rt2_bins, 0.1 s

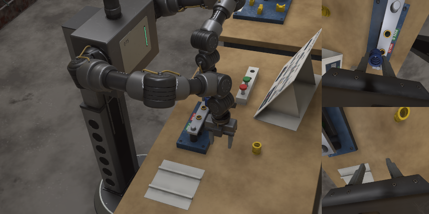R 560 -150 131, 0 1 -100, 100 8 0, 60. L 429 42 157, 1 0 -100, -100 -6 -1, 35. Base. Camera 967 -1171 1304, -41 63 -66, 88 47 -10

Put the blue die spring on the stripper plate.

0 128 128 128 128 128 128 116 125 128 124 127 128 129 255 128 128 128
